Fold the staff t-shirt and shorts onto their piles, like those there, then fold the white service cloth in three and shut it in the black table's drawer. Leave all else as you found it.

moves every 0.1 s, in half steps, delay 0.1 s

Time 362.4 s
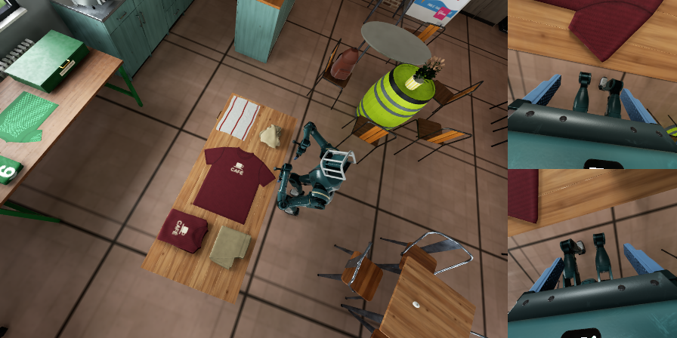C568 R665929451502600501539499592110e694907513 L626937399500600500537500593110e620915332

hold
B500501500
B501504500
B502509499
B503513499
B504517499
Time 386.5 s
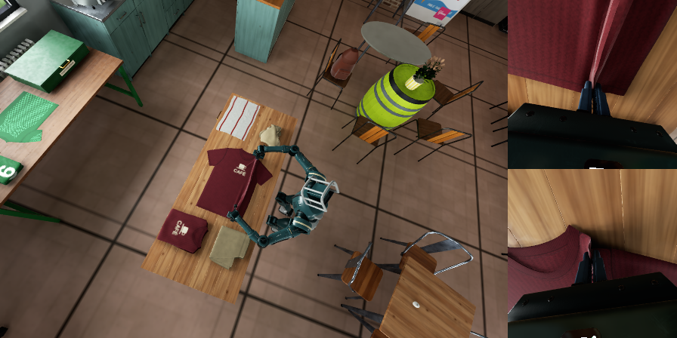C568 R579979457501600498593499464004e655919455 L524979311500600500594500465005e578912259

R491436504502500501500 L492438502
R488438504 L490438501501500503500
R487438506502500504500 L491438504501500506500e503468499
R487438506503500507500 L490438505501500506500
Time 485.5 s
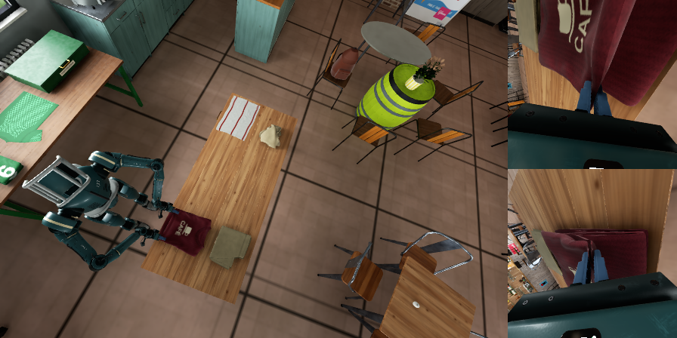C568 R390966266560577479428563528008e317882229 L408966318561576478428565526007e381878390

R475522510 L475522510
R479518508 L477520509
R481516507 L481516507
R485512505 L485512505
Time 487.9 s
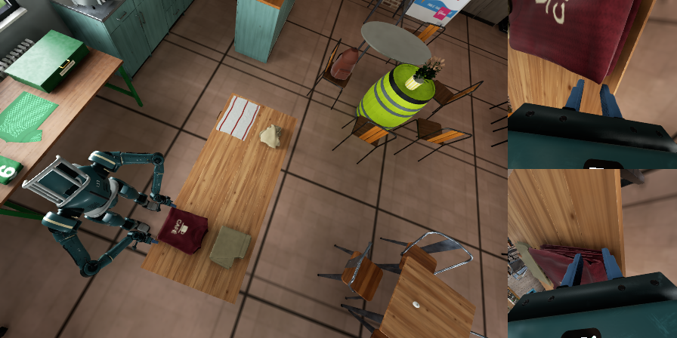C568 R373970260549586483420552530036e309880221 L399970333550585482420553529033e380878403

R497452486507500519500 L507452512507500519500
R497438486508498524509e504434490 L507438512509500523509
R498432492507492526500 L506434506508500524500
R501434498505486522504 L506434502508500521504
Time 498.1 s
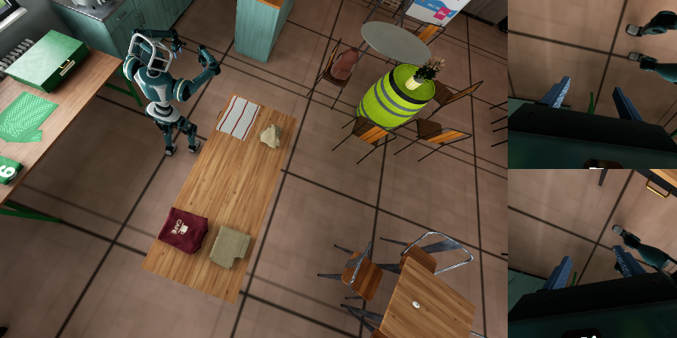C568 R441916667499600498527499404079e473846600 L378916701499600500463499407080e312848668

B572499499
B573499499
B574499500
B574499500
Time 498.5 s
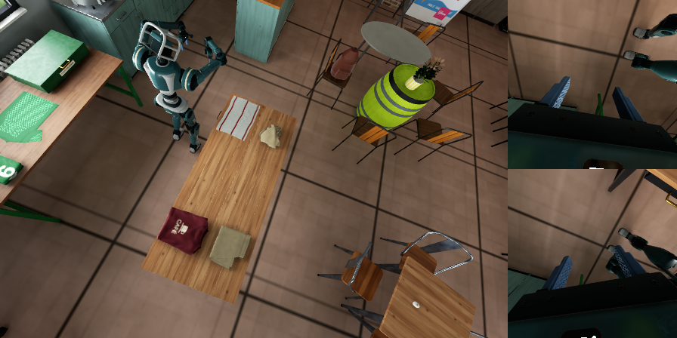C568 R452916692499600498527499404079e486846628 L389916726499600500463499407080e325848696

B574500499
B573500499
B573499499
B571499500
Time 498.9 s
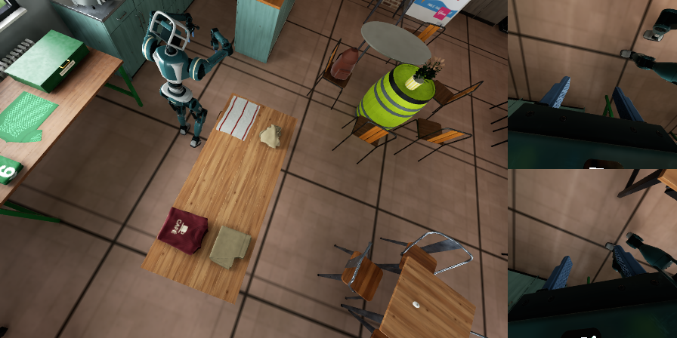C568 R466916726499600498526499404079e498846658 L403916760499600499463499407080e337848726

B570499499
B567499499
B565499499
B562499500
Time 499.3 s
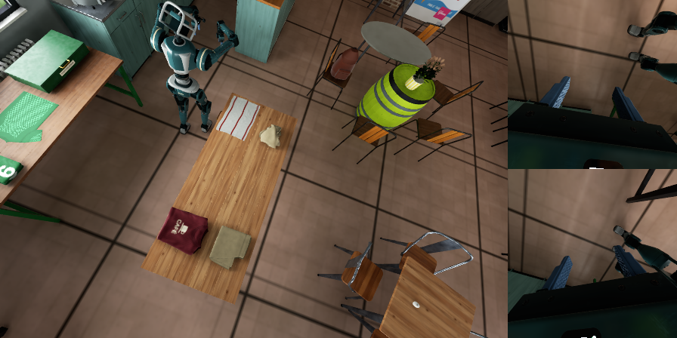C568 R479916754499600498526499404079e510846686 L416916788499600499463499407080e349848755

B558500500
B555500500
B551499499
B547499499
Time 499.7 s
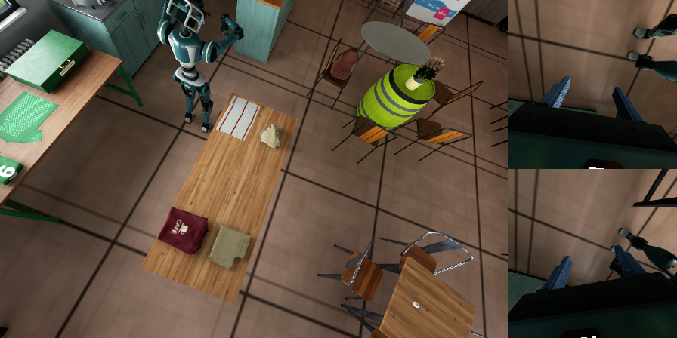C568 R489916777499600498526499404079e520846710 L426916812499600499463499407080e359848778

B542500500
B537500500
B532499500
B527499500
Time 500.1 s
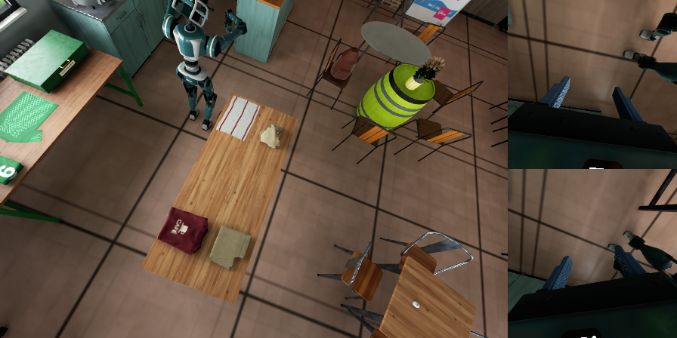C568 R496917795499600498526498403079e527846727 L433916829499600499462499407080e367848796

B522500500
B517500499
B511500500
B505500500
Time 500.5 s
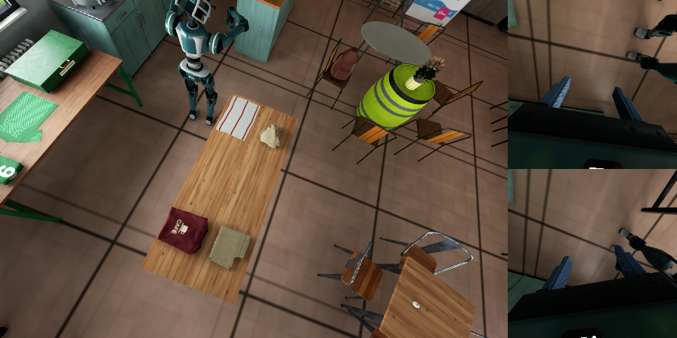C568 R500917804499600498526498403079e531846736 L437916838499600499462499407080e371848805

B503500498
B506500493
B511500486
B517500479
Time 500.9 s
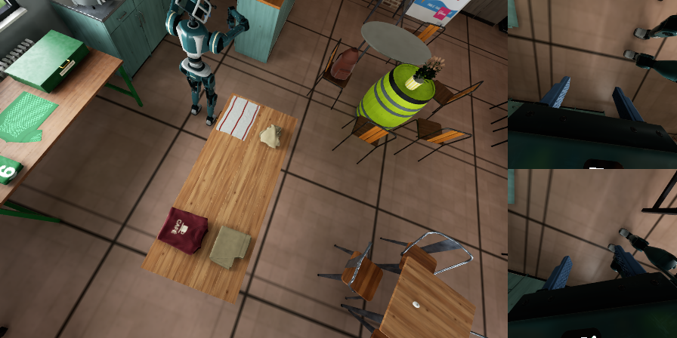C568 R502916805499600498525499403079e533846737 L439916839500600500462500408080e373848808

B523500472
B528499466
B533499459
B538499454
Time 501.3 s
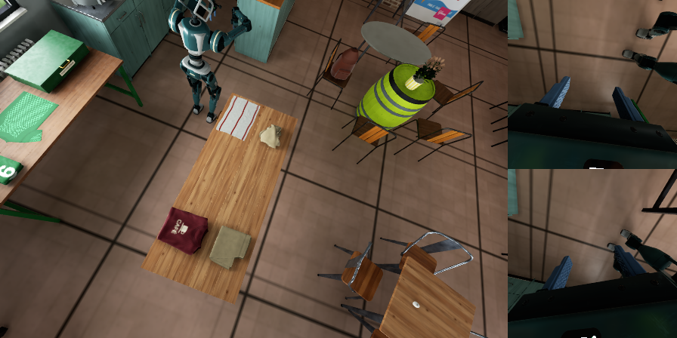C568 R514916806499600499517499402079e539846736 L454916846500600500454499411080e386848819

B543499449
B547498443
B550498438
B553497434
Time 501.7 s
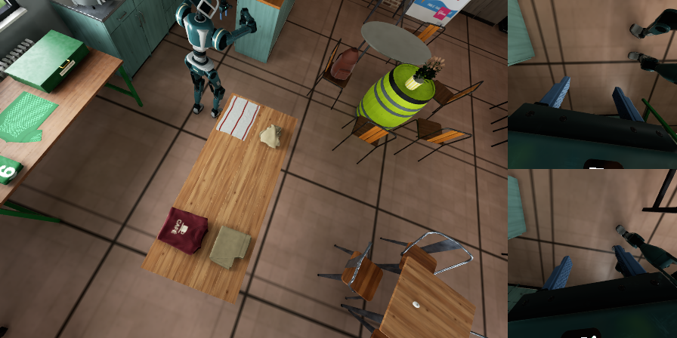C568 R534916807499600499504499400079e552846733 L480916854499600500443499418080e413848839

B557497430
B560496426
B563496423
B565496420
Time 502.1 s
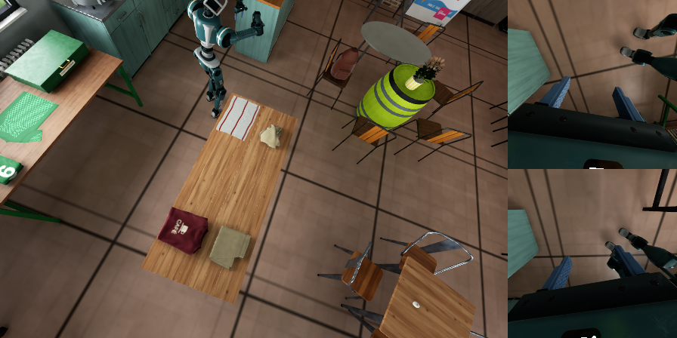C568 R570916801498600499481499402079e568846726 L528916859499600500426499433080e455848859

B566496418
B567496417
B568495416
B569495416
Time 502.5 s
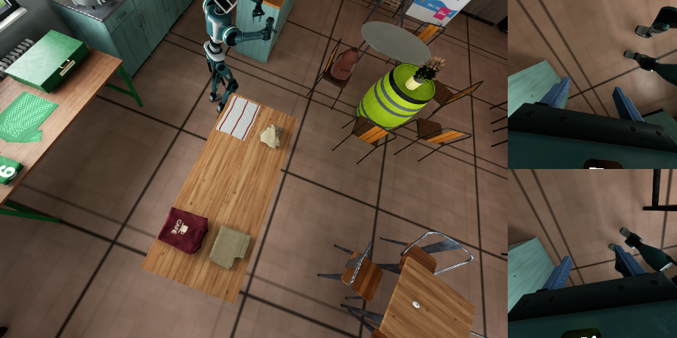C568 R605916785498600499457499410079e585846713 L579916852499600500411499454080e507848870

B569495416
B568496416
B567496417
B565496419
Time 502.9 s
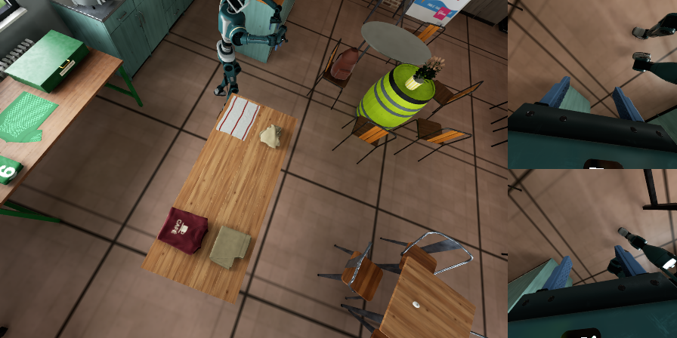C568 R636916761498600500436499423079e599846696 L628916832499600500403499478080e563848867

B564496422
B561496425
B558497428
B556497431
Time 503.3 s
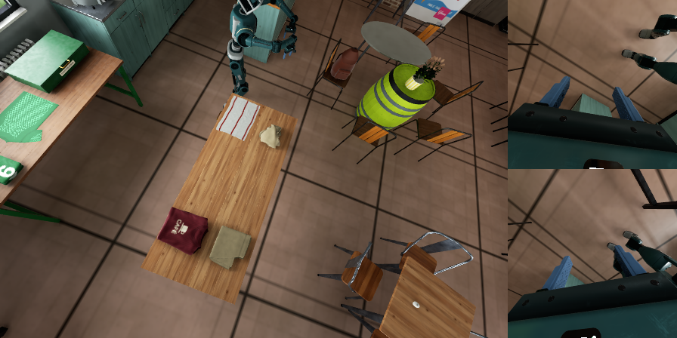C568 R659917732498600500420499441079e607846678 L668916803499600500400499501080e613848853

B552498436
B548498441
B544498446
B540498451
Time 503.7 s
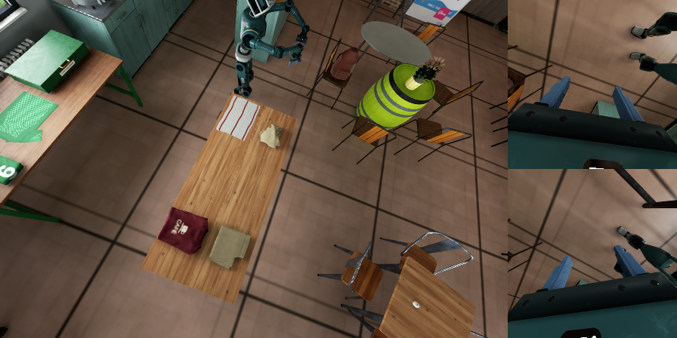C568 R672917704498600501409499458079e610846662 L695916772499600501402499521080e651848832

B535499457
B530500463
B525500469
B520500476
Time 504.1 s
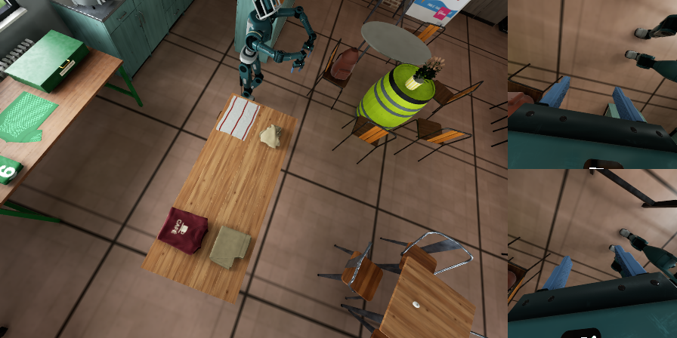C568 R677917684498600501405499470079e611846650 L709916748499600501406499534080e673848813

B514500483
B509500489
hold
B504500499
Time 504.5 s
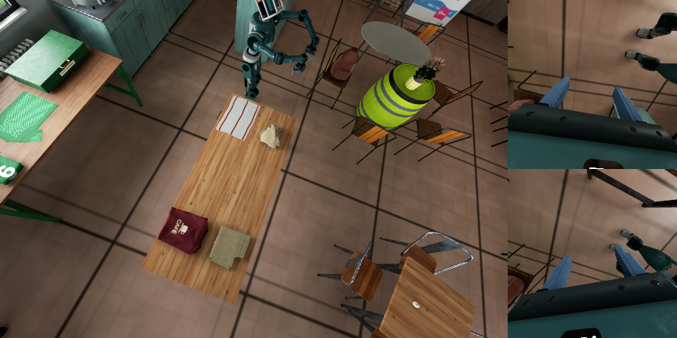C568 R679917675498600501403499476079e610846645 L714916738499600501408499539080e682848805

B509500500
B517500500
B525500500
B532500500
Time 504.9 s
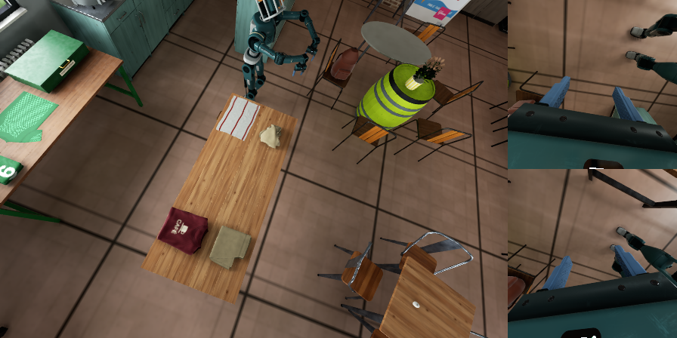C568 R682916674499600501403499476079e614846644 L717916736500600500408500539080e686848803

B538500500
B544500500
B549500500
B554500500
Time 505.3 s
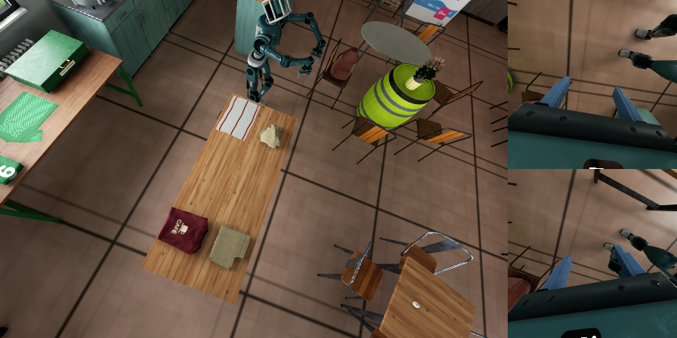C568 R697916667499600501403499476079e628846637 L732916730500600500408500539080e701848797

B558500500
B562500500
B566500500
B568500500
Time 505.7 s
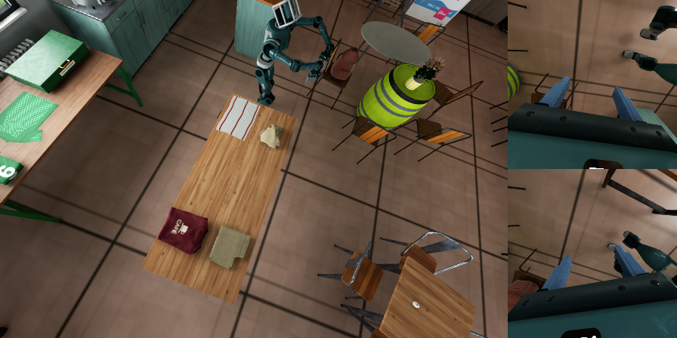C568 R720916657498600501403499476079e651846627 L755916720500600501408499539080e724848787

B570500501
B572500501
B572500500
B572500500
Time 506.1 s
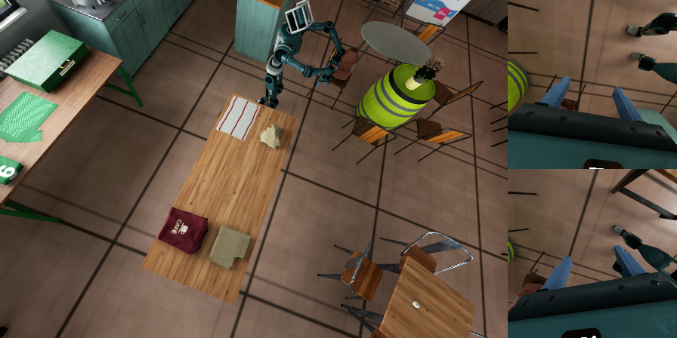C568 R748916645498600501403499476079e680846615 L783916708500600501408499539080e752848774

B571500500
B569500500
B567500500
B564500500
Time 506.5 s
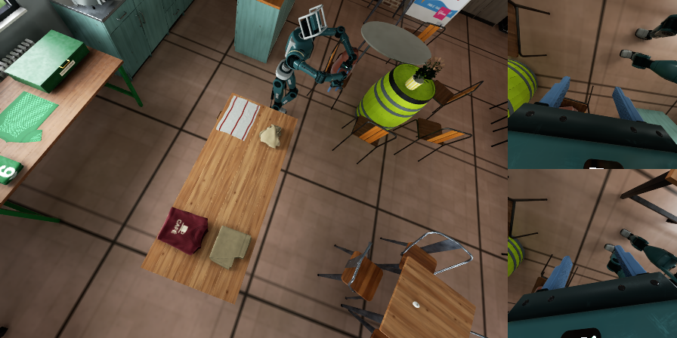C568 R776916633498600501403499476079e708846603 L812916695499600501408499539080e780848762

B560500500
B556500500
B551500500
B546500500
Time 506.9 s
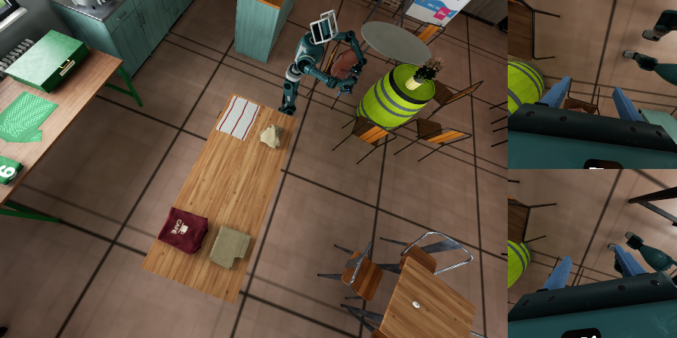C568 R798916623498600501403499476079e733846592 L834916686499600501408499539080e804848751

B540500500
B534500500
B528500500
B521500500
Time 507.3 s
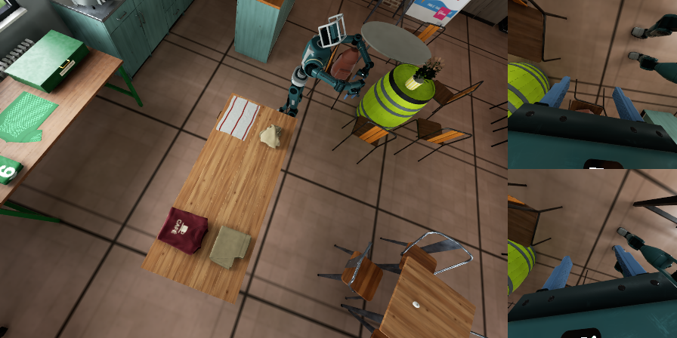C568 R817917615498600501403498476079e749846585 L853916677499600501408499539080e821848744

B514500500
hold
B503500498
B506501493
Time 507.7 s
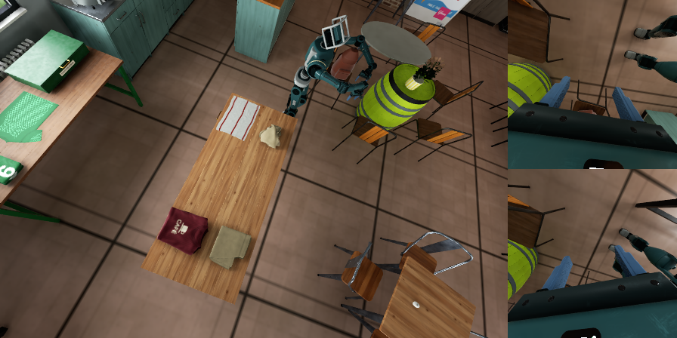C568 R824917612498600501403498476079e755846583 L859916675499600501408499539080e827848742

B512501486
B518501479
B524500472
B529500465
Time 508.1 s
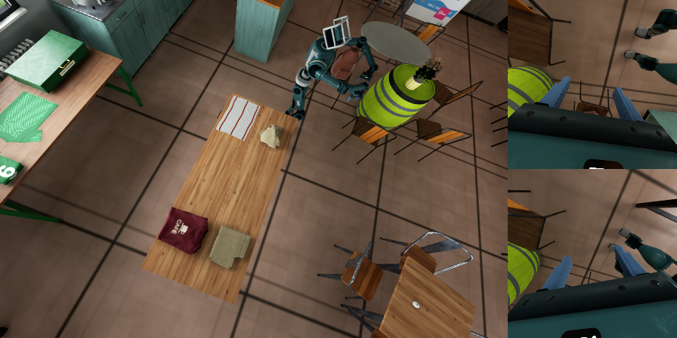C568 R824916607498600501402499479079e755846580 L862916668500600500410499543080e833848736

B534500459
B539501454
B544501448
B548500443
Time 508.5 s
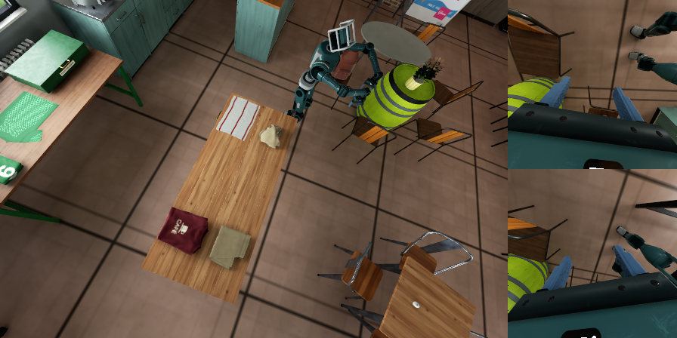C568 R826916589499600501400499491079e753846570 L870916645500600501415499553080e850848716

B552499438
B555499433
B558499429
B561499425
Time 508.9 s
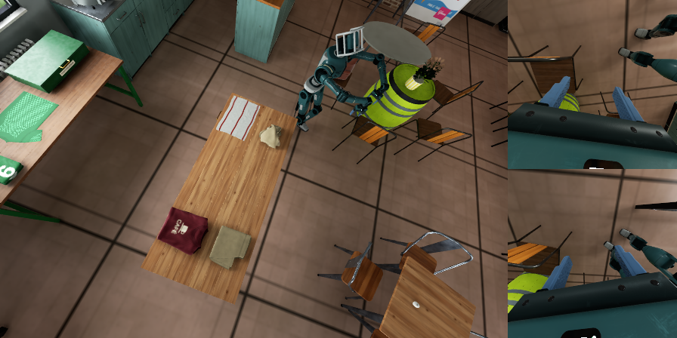C568 R824916561499600502401499510079e749846555 L878916607500600501427499568080e871848681

B564499423
B566499420
B568499418
B569498417
